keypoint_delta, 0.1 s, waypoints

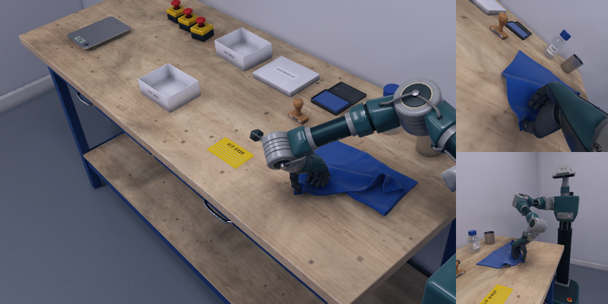R 106 1020 1029, -2 100 2, 77 0 64, 29, tips 15 23 125, 20 67 125, 4 66 125, -12 67 121, -28 72 110. Camera 1937, -6 65 75, 100 10 0

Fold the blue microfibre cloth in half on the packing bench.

R509502506514500512486500489t500509499i501491500m500492501r500490500l500490500
